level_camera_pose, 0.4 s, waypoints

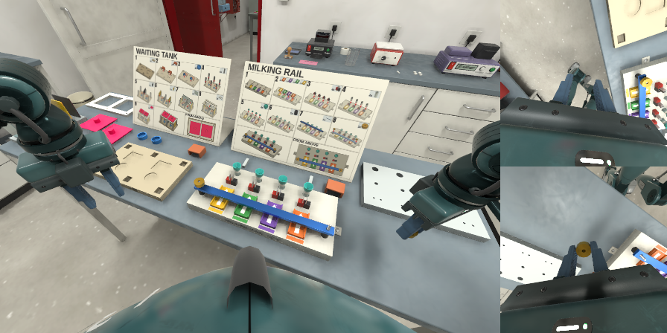R 321 363 183, 1 100 0, -94 1 -34, 26. L -285 311 227, -1 100 0, 81 1 58, 40. Base. Head 0 45. Camera 472, 0 71 70, 100 0 0
R580591296501600500406501466026 L429578307499600500581501558040 B500500500 E500500

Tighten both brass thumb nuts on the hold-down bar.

R551585301500600500430500428016 L454583325500600500546500589040
